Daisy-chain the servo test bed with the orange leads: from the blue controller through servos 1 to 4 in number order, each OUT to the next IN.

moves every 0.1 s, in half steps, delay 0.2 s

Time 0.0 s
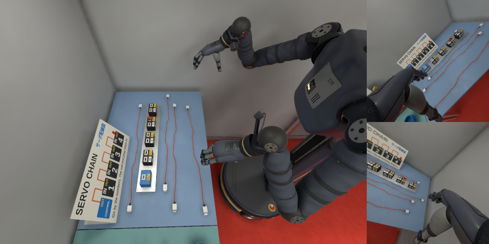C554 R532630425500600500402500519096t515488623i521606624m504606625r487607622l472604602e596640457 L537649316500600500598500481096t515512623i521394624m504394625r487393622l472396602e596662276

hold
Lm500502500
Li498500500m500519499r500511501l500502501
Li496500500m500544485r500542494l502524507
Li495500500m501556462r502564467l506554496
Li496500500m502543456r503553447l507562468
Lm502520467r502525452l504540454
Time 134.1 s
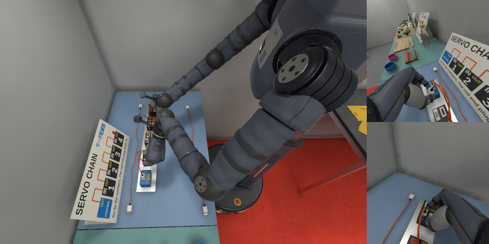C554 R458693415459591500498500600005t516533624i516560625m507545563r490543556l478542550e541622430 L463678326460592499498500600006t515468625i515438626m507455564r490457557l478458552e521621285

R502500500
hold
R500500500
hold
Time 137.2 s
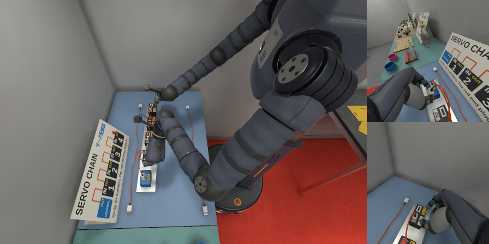C554 R465681417459591499498500600015t515526624i515568626m506543574r490540566l479539559e547624441 L462678326460592499498500600006t514468624i515438626m507455564r490457557l478458552e521621285

R539488528
R510498508 Lt502491498
hold
hold
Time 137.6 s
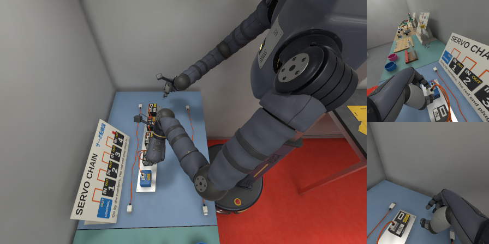C554 R478674426459591499498500600014t516526624i515568626m506543574r490540566l479539559e557624455 L463678326460591499498500600006t514468624i515438626m507455564r490457557l478458552e521621285

hold
hold
R502500501
hold
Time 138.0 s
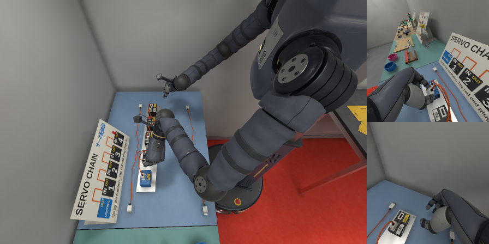C554 R478675426459591499498500600014t516526624i515568626m506543574r490540566l479539559e556624455 L462678326460592499498500600006t515468624i515438626m507455564r490457557l478458552e521621285

hold
hold
Re512510489
Re529526473
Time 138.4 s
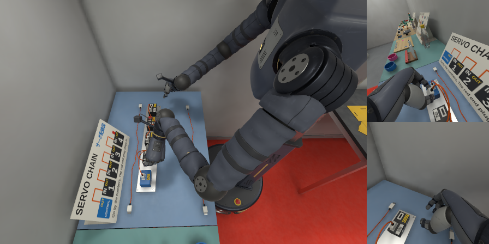C554 R478675426459591499498500600014t516526624i515568626m506543574r490540566l479539559e557624455 L462678326460592499498500600006t515468624i515438626m507455564r490457557l478458552e521621285

Re538534460
Re539532454
Re537530448
R500500500e536526444
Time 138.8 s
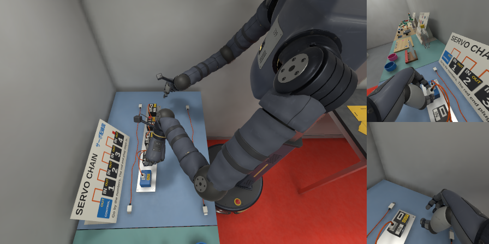C554 R478675426460591499498500600014t516526624i515568626m506543574r490540566l479539559e564631447 L463678326460592499498500600006t515468624i515438626m507455564r490457557l478458552e521621285

Re533524441
Re526516451
hold
hold
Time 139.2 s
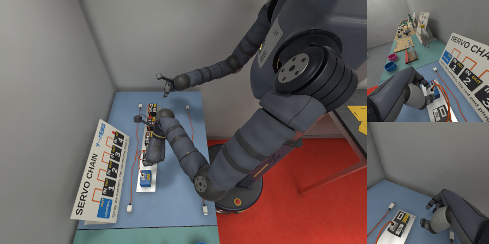C554 R478675426460592499498500600014t516526624i515568626m506543574r490540566l479539559e571636436 L462678326460592499498500600006t515468624i515438626m507455564r490457557l478458552e521621285

R500500502
R500500502
hold
R512500509t499498500i500502500 L500500518e505512519
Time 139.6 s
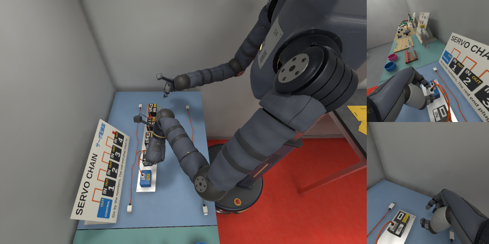C554 R478675426459591499498500600014t516526624i515568626m506543574r490540566l479539559e571636435 L462678326460592499498500600006t515468624i515438626m507455564r490457557l478458552e521621285

R530502524 L498500546e511528549
R551504542 L499500574e516536578
R567506556t500499500 L500500597e510530596
R576506560 L500500607500498502500t500490497e494516600
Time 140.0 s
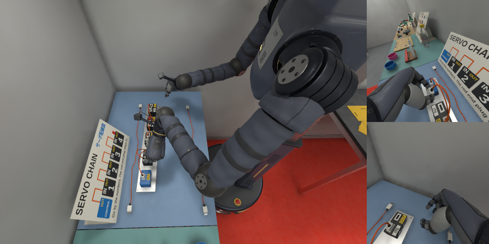C554 R482675430459591500498500600017t515525625i515569626m506543574r490540566l479539559e578636440 L462679332460592499498500600006t515468624i515438626m507455564r490457557l478458552e523626295

R575506558 L500500607t500491498e486504600
R560506548 L500508605e489496601
R543504533 L497516603e491488603
R523500519 L497522583t501490497
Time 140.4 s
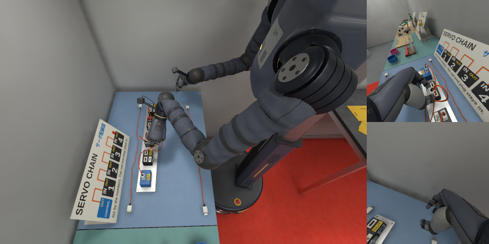C554 R499676443459591499498500600017t515525624i515569626m506543574r490540566l479539559e594635451 L462679356459591499497500600006t515468624i515438626m507455564r490457557l478458552e521628318

R508500506 L500526553t501489497i502513496
L502520524t501487496i502514495l500500499
R500500498 L499508506t501489497i502513496m500500499r500499499
Lt501491497i502511497
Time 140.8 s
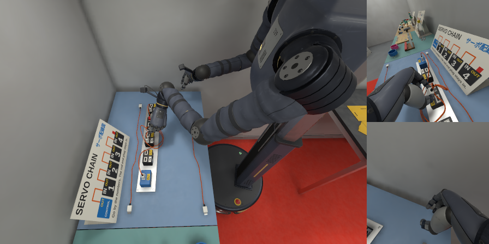C554 R503677446459591499498500600017t515525624i515569626m506543574r490540566l479539559e597634453 L462684371459591499497500600006t515468625i515438626m507455564r490457557l478458552e521625331

Lt501491498i502509498m499500500
Lr500500501l500500501
hold
Li501510497m500500501r500501501
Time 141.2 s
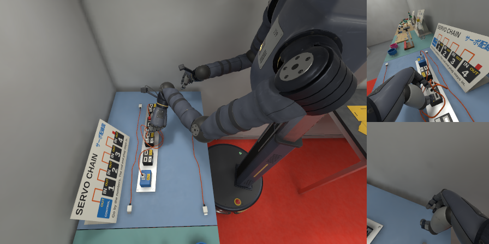C554 R503677446459591499498500600017t515525624i515569626m506543574r490540566l479539559e597634453 L462685372459591499497500600006t515468625i516439626m507455563r490457556l478458551e521625332

hold
hold
hold
L486512501e487490507
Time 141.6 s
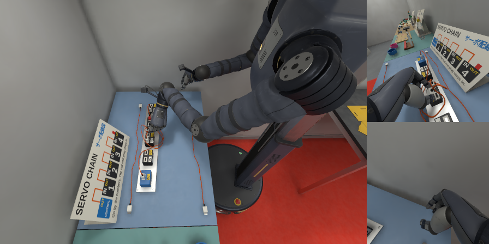C554 R503677446459591499498500600017t515525624i515569626m506543574r490540566l479539559e597634453 L462685372459591499497500600006t515468625i516439626m506455564r490458557l478458552e521625332

L473524498e475480514
L465526498498502500500t501490497i501511497e471476517
L467522498t501488497i501513496e475476518
L479510497t501487496i502514495m500500499r500499499l501500499
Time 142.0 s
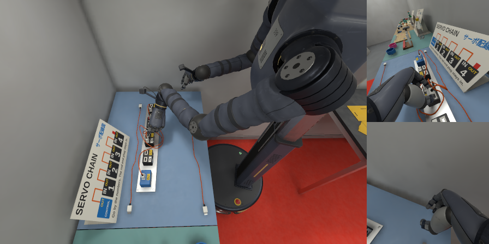C554 R503677446459591499498500600017t515525624i515569626m506543574r490540566l479539559e597634453 L459687372459591499497500600006t515468625i516439626m506455564r490458557l478458552e518623334

Lt501488497i502513496
Lt501491497i502510497
hold
Lm500500501l500500501
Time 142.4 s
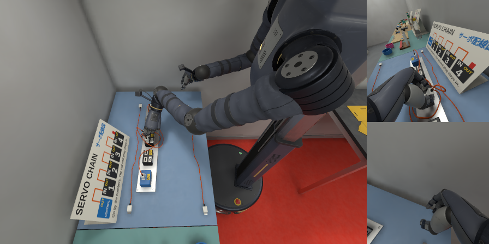C554 R503677446459591499498500600017t515525624i515569626m506543574r490540566l479539559e597634453 L454690371459591499498501600006t514468625i515439626m506455563r490457557l478458551e515620336

L500502500t501488497i501512496r500501501
L500504502t502484495i502516494
L500506502t502483495i503517494r500500499e495494505
L500508502m500500499l500500499e491492504
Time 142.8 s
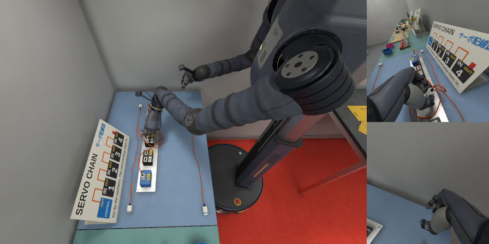C554 R503677446459591499498500600017t515525624i515569626m506543574r490540566l479539559e597634453 L454690371459591499498501600006t514468625i515440626m506455564r490457557l478458552e515620337

L500508500e493494504
L504504499e497498497
L510502500e498502492
L516502498t502480494i502520493e498502490
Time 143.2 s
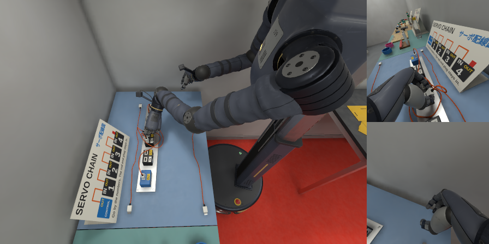C554 R503677446459591499498500600017t515525624i515569626m506543574r490540566l479539559e597634453 L454692372459591499498501600006t515468625i517440626m506455563r490457556l478458551e514619337

L516502500t502477492i502523491e500504490
L516504500t503474490i504526489
L519504502t503472488i506528487
Lt503469487i506531485
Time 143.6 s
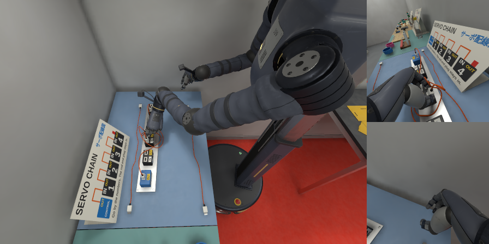C554 R503677446459591499498500600017t515524624i515569626m506543574r490540566l479539559e597634453 L457691372458591499498501600005t515468625i515440626m506455563r490457556l478458551e513619335

L506504501t502468486i506532484
hold
Lt501470487
hold
